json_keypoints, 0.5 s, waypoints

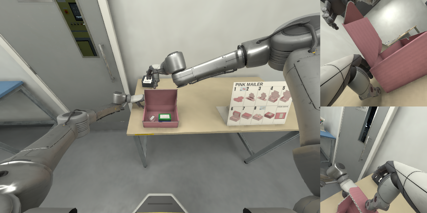R 706 54 277, 12 28 -95, 87 43 24, 66, tips 12 10 134, 25 92 135, 7 92 136, -11 93 132. L 736 95 37, 9 -56 -82, -13 81 -57, 34, tips 14 -25 134, 24 -76 136, 7 -76 135, -12 -76 132. Base. Head 0 45. Camera 140 2 636, 70 0 -71, 0 -100 0
{"right": {"points": [691.5, 19.7, 391.4, 668.1, 35.4, 267.1, 743.2, 72.0, 287.3], "thumb": [12.0, 10.1, 133.9], "index": [24.8, 92.4, 135.3], "middle": [6.9, 92.1, 135.6], "ring": [-11.2, 92.6, 131.6]}, "left": {"points": [725.2, 162.4, 135.2, 732.3, 116.8, 21.2, 739.3, 73.0, 51.9], "thumb": [14.4, -25.5, 134.2], "index": [24.5, -75.7, 135.6], "middle": [6.6, -75.7, 135.3], "ring": [-11.6, -76.4, 131.6]}, "base": [0.0, 0.0, 0.000], "head": [0.000, 0.784]}

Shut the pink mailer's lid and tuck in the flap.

{"right": {"points": [604.6, 12.0, 351.1, 594.2, 34.2, 226.8, 660.7, 71.3, 254.2], "thumb": [12.4, 11.9, 133.9], "index": [24.8, 89.8, 135.4], "middle": [6.9, 89.4, 135.1], "ring": [-11.2, 90.4, 131.6]}, "left": {"points": [724.3, 161.8, 136.1, 731.4, 116.7, 21.8, 738.4, 72.2, 53.0], "thumb": [14.2, -25.2, 134.3], "index": [24.5, -76.2, 136.0]}, "base": [0.0, -0.1, 0.000]}
